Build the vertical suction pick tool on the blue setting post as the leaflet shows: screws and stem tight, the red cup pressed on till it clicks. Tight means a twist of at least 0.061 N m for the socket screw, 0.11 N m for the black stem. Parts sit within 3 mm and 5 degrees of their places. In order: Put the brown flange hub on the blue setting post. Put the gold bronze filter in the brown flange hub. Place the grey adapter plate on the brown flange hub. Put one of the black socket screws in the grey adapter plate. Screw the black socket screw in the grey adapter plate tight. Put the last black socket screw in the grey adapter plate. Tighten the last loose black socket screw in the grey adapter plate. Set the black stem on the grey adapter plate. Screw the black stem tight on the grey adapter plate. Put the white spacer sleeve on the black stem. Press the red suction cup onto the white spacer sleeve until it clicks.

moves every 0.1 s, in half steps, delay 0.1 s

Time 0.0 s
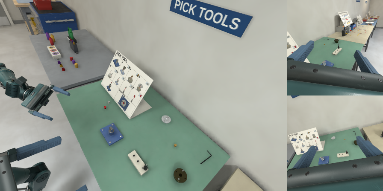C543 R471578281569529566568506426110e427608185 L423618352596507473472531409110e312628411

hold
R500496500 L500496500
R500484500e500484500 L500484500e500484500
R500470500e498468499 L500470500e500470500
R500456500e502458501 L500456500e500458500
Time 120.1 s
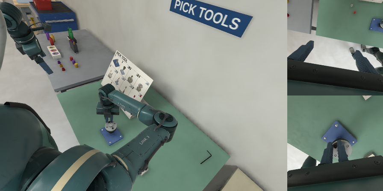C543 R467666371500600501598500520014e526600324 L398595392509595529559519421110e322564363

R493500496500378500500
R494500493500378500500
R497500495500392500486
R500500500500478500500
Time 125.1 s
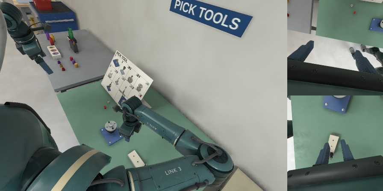C543 R502655337500600501520499598030e555590279 L398595392509595529559519421110e322565363

R573544425499410498500e510492392
R565546433498420501500
R553538449498438501500
R534524466500460500500
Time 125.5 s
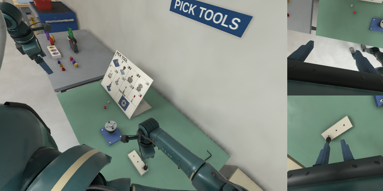C543 R517665322500600500459500591030e556588259 L398595392509595529559519421110e322564363

R517510485500478500500
R505502495
R500500500
hold
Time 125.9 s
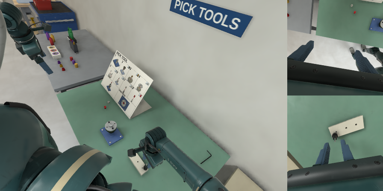C543 R520667318500600500447500585030e556588256 L397595392509595529559519421110e322564363

R500504500
R500516500
R500532500
R502546501499502498500
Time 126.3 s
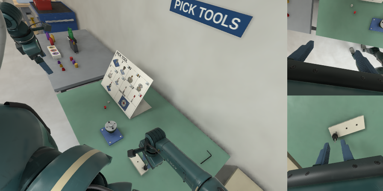C543 R520670318500600500447500585030e556589257 L397595392509595529559519421110e322564363

R502552501
R500544500
R500534500
R500518500
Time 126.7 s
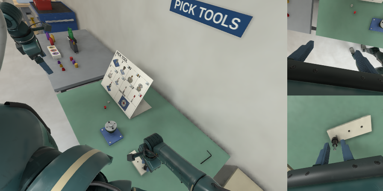C543 R521680318500600500447501585030e556592260 L398595392509595529559519421110e322564363

hold
hold
R500500500502500499470
hold
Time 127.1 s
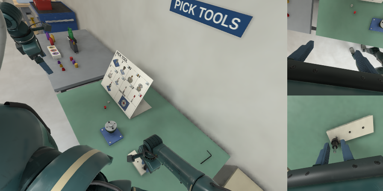C543 R521681319501600500447500585028e556592261 L398595392509595529559519421110e322564363

hold
hold
hold
hold
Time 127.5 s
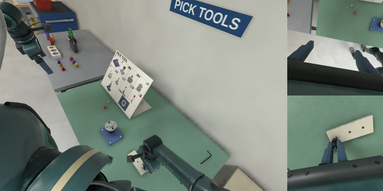C543 R521681318501600501447500585011e556592260 L398595392509595529559519421110e322564363

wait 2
R500476500
R493452506500494500500
R467444532500470500500
R437448558498444501500e500500585
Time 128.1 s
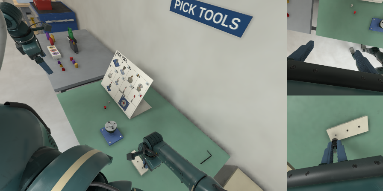C543 R518673321501600501440499580011e556591261 L398595391509595529559519421110e322564363

R419452577498428499500
R414454581500422500500
R412456581500418500500
R412456581500418500500
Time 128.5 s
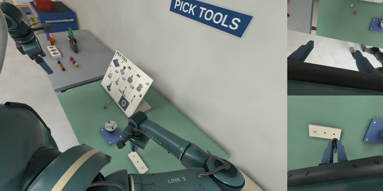C543 R500663338501600500406501535011e553591287 L398595392509595529559519421110e322564363

R411458584500420500500
R409462584501418502500e442484615
R412474581501420502500e435486604
R419486575501426502500e433490590
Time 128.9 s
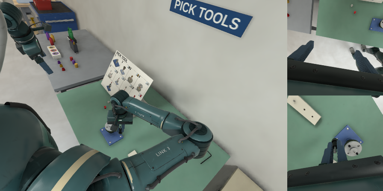C543 R481655355500600500403500477011e541588311 L398595392509595529559519421110e322564363

R435496561501442502500
R457500540502460501500
R480500520502480501500
R495500505
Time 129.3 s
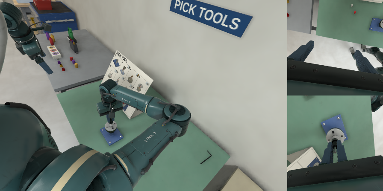C543 R470655365500600501415500448011e532588322 L397595392509595529559519421110e322565363

R500500500500500500500
hold
R500502500
R502510499
R502518499
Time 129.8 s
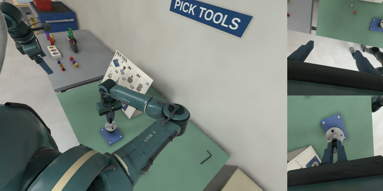C543 R470655365500600501415500447011e532589322 L398595392509595529559519421110e322565363

R501518502
R501514502
R500512500
R500510500
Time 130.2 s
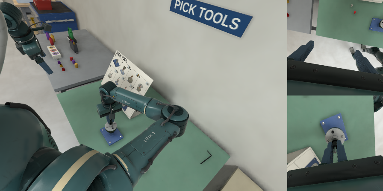C543 R471658365500600501415500447011e531590322 L398595392509595529559519421110e322565363

R500506500
hold
hold
R500502500500550500500
R500502500500600500500
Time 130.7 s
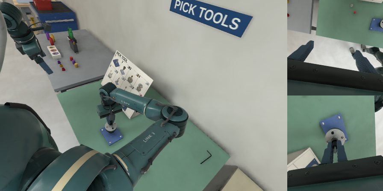C543 R471659365500600501413500451011e531591322 L398595392509595529559519421110e322565363

R502502499500620500500
R500502500500620500500
R500502500500622500500
R500502500498622501500
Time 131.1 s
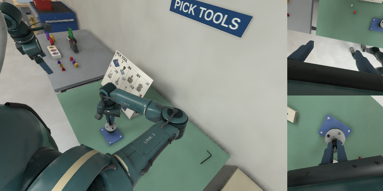C543 R471659365501600501406500535011e531593321 L398595392509595529559519421110e322565363

R500502500498620501500
R500502500500620500500
R500504500500622500500
R500504500501624502500
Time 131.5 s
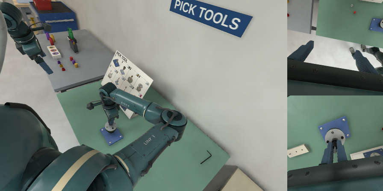C543 R471659365501600500457500590011e531595321 L398595392509595529559519421110e322565363

R498504501501622502500
R498504501500622500500
R498504501500620500500
R499504502501620502500
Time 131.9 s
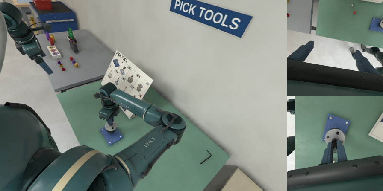C543 R471659365501600500554500584011e531599320 L398595392509595529559519421110e322565363

R501504502501622502500
R501504502502624499500
R501504502502622499500
R501504502500622500500
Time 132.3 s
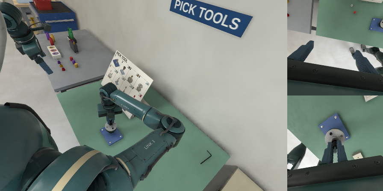C543 R471659364500600500599500511011e531603319 L397595392509595529559519421110e322565363

R501504502500620500500
R501504502502622499500
R501504502502622499500
R503504503500622500500
